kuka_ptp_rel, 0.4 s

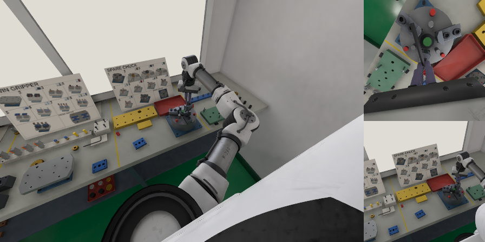R joints 70 88 -78 78 85 -101 -137, 750 -321 1006, 0 0 -100, 60 80 0, 7. Torso joints 690. Base. Head -26 49. Camera 240 -34 1479, 60 -29 -75, -44 -90 0

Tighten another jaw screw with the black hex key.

PTP_REL {A1 -0.03, A2 -0.49, A3 0.30, A4 0.07, A5 -0.58, A6 -0.17, A7 6.74}
GRIP(0.0)
